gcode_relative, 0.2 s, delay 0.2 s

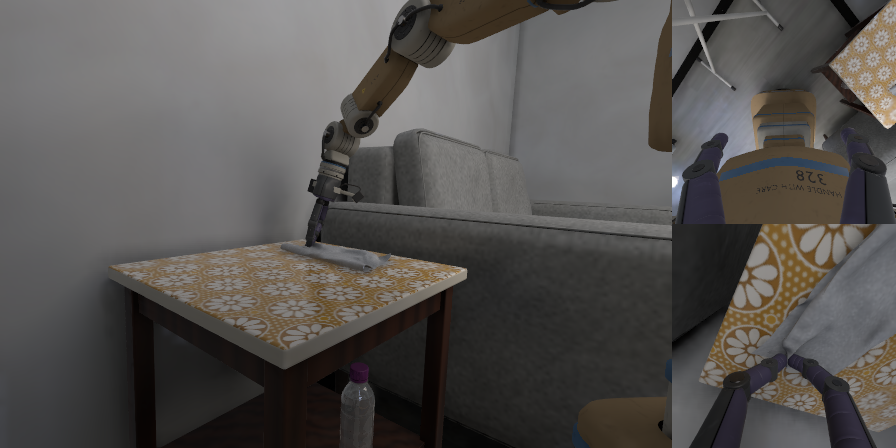R 364 -722 520, 25 1 -97, 25 97 8, 0, tips 0 -4 147, 0 12 148. L 284 -10 919, 0 0 -100, 0 -100 0, 126, tips 0 75 146, 0 -74 147. Camera 386 98 650, -9 -99 -11, -100 9 3

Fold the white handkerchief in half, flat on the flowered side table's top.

T1 G91 G1 X0.3 Y0.6 Z0.6
